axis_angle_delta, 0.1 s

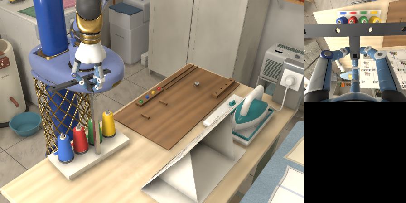R 475 -338 330, 1 -7 -100, 62 78 -5, 23, tips 0 -21 146, 17 9 147, -16 9 145. Base. Camera 1142 -930 916, -47 65 -59, 79 61 4

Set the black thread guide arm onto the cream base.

position: 0.0 0.1 -0.5; rotation: 0.19 0.82 -0.53 1.9; gripper: 0.8; thumb: 0.1 1.6 -0.7; index: -1.8 -1.5 -1.2; middle: 1.3 -0.8 -0.7
base: 0.0 0.0 0.0
